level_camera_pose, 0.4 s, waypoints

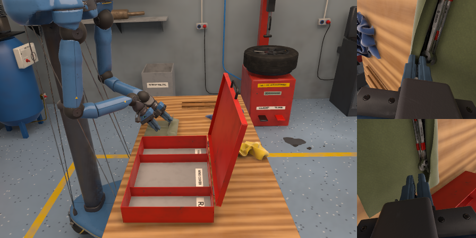R -155 768 1397, 57 82 -3, 82 -57 -4, 9. L -86 790 1544, 70 71 -4, -71 70 4, 7. Base. Camera 834, -2 45 89, 100 4 0
R461692599557582497582443496009 L478698636570571496429570504007 B500500500

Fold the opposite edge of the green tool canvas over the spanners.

L471698636567574496426567505009
